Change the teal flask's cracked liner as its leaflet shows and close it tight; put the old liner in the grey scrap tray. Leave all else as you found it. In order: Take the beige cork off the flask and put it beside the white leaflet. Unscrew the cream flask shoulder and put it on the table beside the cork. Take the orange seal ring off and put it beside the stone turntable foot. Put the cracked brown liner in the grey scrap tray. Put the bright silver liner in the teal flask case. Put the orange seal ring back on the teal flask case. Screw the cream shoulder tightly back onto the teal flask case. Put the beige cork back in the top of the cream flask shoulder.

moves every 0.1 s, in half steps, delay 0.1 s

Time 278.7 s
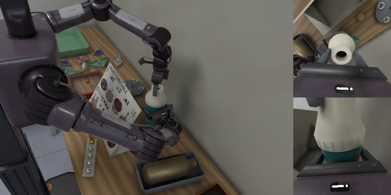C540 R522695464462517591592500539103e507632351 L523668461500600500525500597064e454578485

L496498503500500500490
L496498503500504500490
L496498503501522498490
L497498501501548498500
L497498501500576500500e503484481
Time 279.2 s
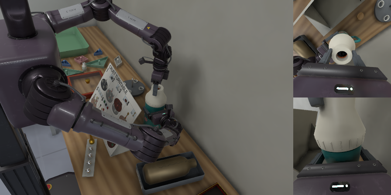C540 R522695464462517591592500539103e507632351 L523668461500600500533500595063e454578485

L497500501500596500500
L496500500500604500500
L496500500500606500500e500476478
L496500500500606500500
L496500500500606500500e502494488
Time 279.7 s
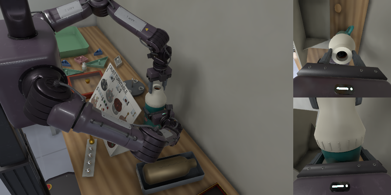C540 R522695464462517591592500539103e507632350 L523668461500600500594500534063e453571481

L494500499500608500500e505506496
L493500501500608500500e503506499
L493500501500606500500e504506497
L493500501500606500500e505506496
L493500501499606502500e505508496
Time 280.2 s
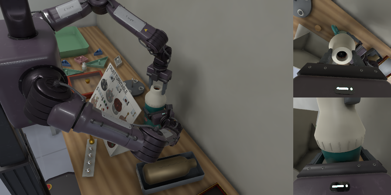C540 R521695464462517591592499539103e507632350 L523668461500600500577500436063e453570480

L493500501499606502500e505506494
L493500501500604500500e505504496
L492500503500606500500e505508498
L492500503500606500500e505508498
L494500503502606501500e505506496
